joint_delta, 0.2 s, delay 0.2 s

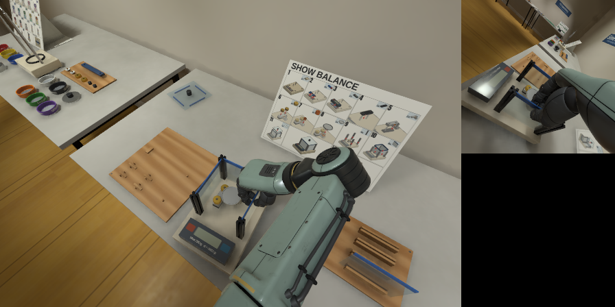R joints -13 22 67 41 -94 -97, 534 245 132, 0 7 -100, -36 93 7, 1, tips 20 44 148, 31 64 150, 9 65 150, -14 52 67. Torso joints 786. Base. Camera 347 68 661, 34 50 -79, 80 -60 -3

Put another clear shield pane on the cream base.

R500500500500500500519t500491500i500511500m500509500r500498505 B500500500
